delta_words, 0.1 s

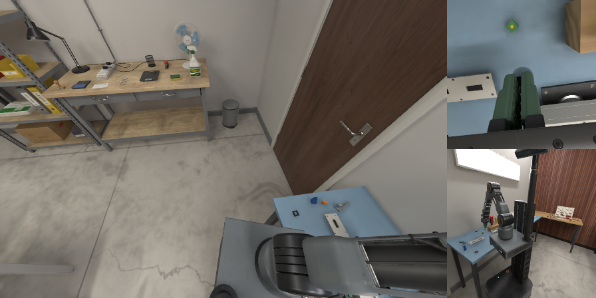R 615 654 -15, 21 98 3, 14 0 -99, 5. Base. Camera 1617, 0 77 63, 100 0 0

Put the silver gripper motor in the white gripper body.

R left 41 up 10 near 36 tipaway 0 close 4 B500500500
